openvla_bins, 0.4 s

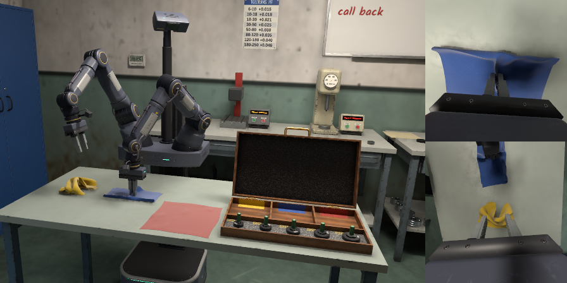R -588 31 1590, 22 96 19, -19 23 -95, 40. L -359 232 1592, -3 97 24, -98 -7 16, 5. Base. Camera 636, 3 -97 -24

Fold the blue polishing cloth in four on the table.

128 128 128 128 128 128 93 128 114 125 128 128 128 0 128 128 128
